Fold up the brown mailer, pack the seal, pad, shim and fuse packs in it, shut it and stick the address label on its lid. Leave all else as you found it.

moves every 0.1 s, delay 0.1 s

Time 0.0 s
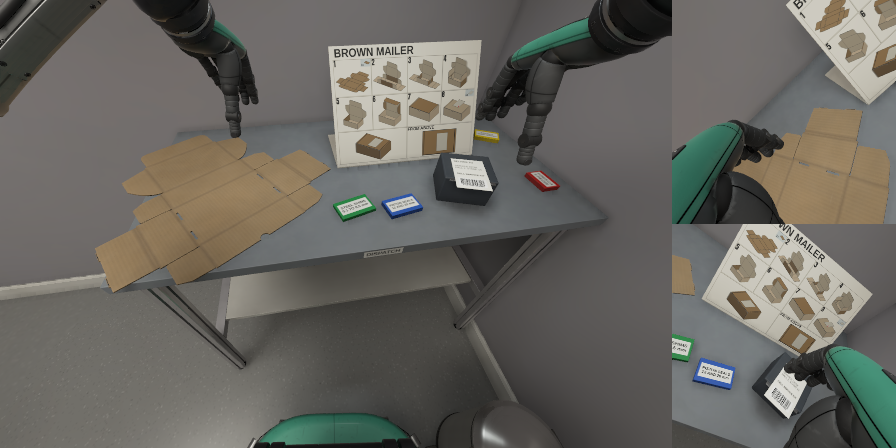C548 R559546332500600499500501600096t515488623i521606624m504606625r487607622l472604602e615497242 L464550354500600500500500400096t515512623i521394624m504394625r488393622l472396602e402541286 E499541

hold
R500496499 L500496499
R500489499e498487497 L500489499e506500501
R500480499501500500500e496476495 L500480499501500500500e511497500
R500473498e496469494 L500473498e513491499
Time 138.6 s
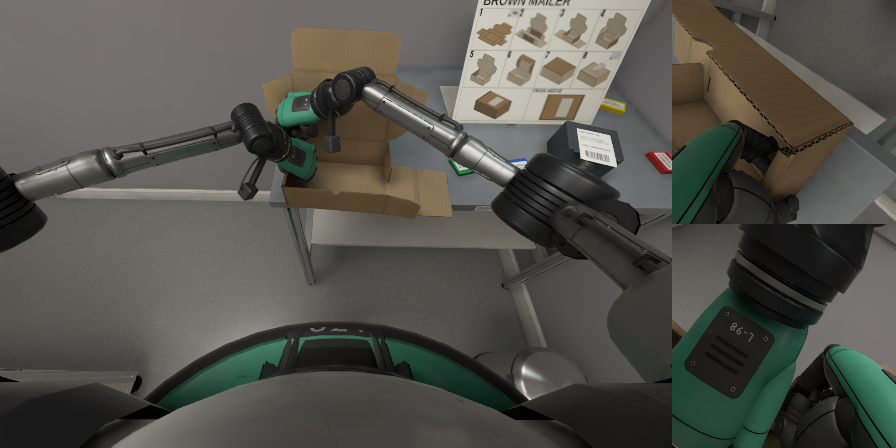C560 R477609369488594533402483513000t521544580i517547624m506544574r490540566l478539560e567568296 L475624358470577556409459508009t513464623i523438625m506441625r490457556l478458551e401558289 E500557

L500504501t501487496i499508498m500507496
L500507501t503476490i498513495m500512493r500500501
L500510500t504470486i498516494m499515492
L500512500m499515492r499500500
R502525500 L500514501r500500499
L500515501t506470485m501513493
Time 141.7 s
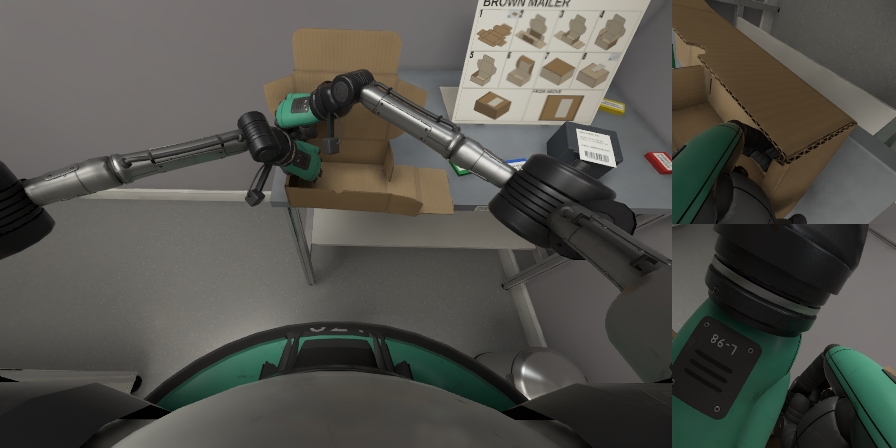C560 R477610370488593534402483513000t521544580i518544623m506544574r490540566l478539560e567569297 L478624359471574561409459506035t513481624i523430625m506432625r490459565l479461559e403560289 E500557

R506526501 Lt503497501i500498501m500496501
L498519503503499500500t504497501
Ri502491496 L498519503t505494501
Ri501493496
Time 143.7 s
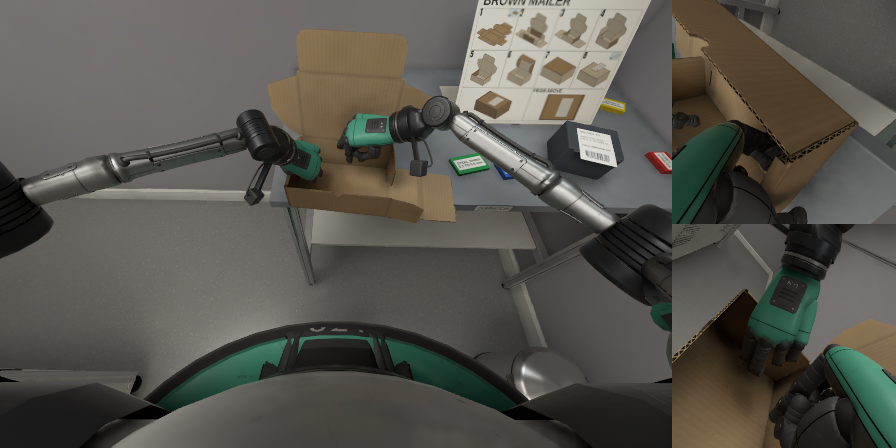C560 R510614358476594525405472512000t521544580i518546624m506544574r490540566l478539560e595573280 L478624359471574560409459506033t516476624i523428626m506429626r490460566l479461560e402560289 E500557

R485494510500500498500
R475489515500501496500 Lt503496500
R470486517501501496500 L498518502
R470486518501501496500
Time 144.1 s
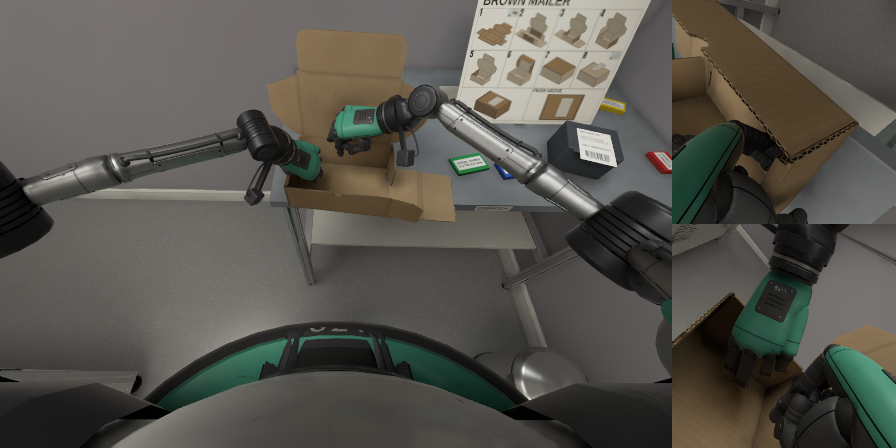C560 R503610361479594526404475513000t521544580i518546624m506544574r490540566l478539560e590572284 L478624359471574560409459506034t516478624i523428626m506429626r490460566l479461560e402560289 E500557

R471487517501501496500 Lt503495500
R470489516501501496500
R468495512501501496500 Lt502495500
R466502509501501496500
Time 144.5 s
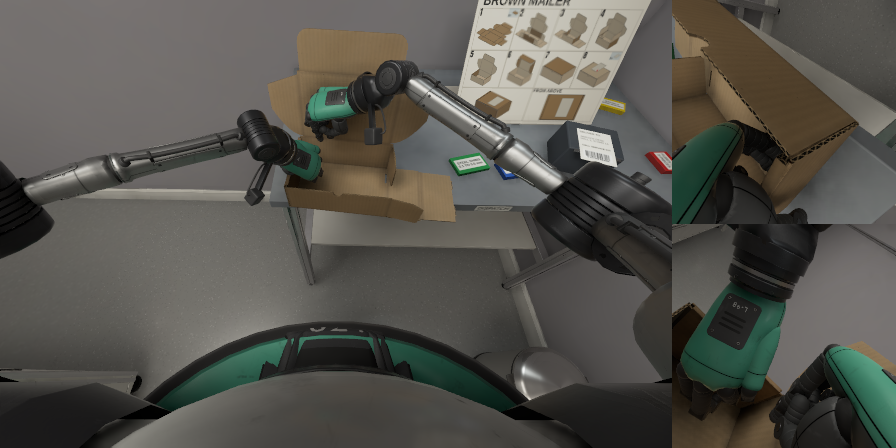C560 R491605367485595528403481513000t521544580i518546624m506544574r490540566l478539560e580569292 L478624359471574560409459506035t515478624i523428626m506429626r490460566l479461560e402560289 E500557

R468510508502501496500
R475514506501501496500 Lt503495500
R487510504
hold
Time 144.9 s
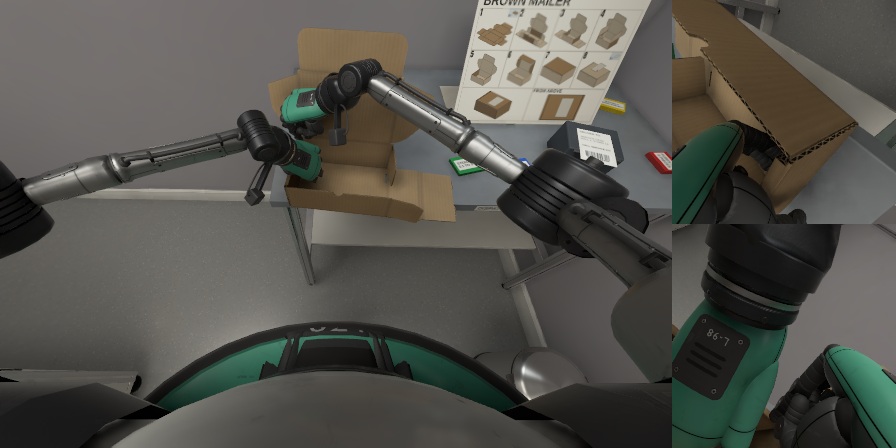C560 R480608369491595530402486514000t521544580i518546624m506544574r490540566l478539560e569567297 L478624358471574560409459506035t514478624i523428626m506429626r490460566l479461560e402560289 E500557

Lt504495500
R501502503500500500500
hold
hold
R500503504
